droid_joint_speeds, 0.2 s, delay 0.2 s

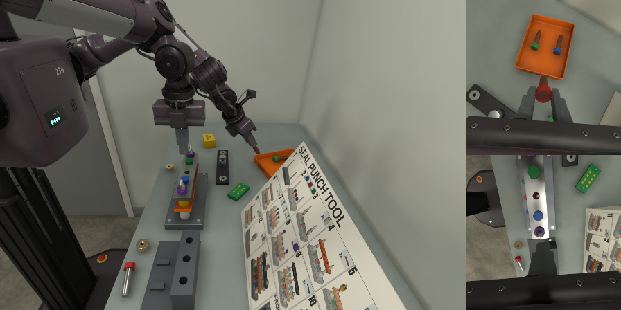R joints 135 21 -118 104 -70 38 79, 453 -77 1101, 0 0 -100, 100 0 0, 0. L joints 118 8 -130 81 -65 0 10, 649 129 1013, 47 27 -84, 50 -87 0, 24. Torso joints 738. Base. Camera 551 -583 1401, 4 85 -53, 100 -3 3

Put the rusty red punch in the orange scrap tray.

[0.35, 0.10, -0.25, 0.77, 0.05, -0.09, 0.24, 0.64, -0.52, 0.25, 0.22, -0.37, 0.25, -0.83, -0.71, 1.00, -0.008, 0.000, 0.000, 0.00]
